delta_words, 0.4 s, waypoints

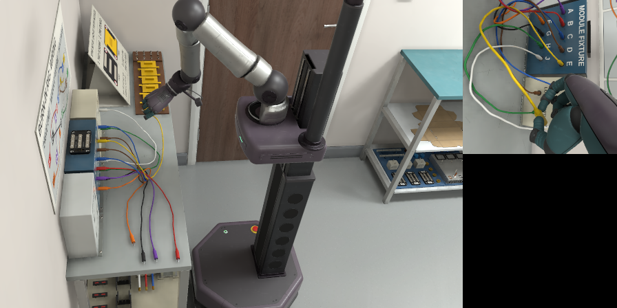R -197 1151 1413, -53 80 29, -48 0 -88, 1, tips 17 34 107, 19 57 108, 7 45 63, -10 43 56, -22 42 51. Base. Camera 1295, 7 68 73, 99 -11 0

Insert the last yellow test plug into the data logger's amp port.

R left 89 up 1 near 23 ccw 30 close 1t501508496i501494497m500500500r500500500l501499501 B500500500
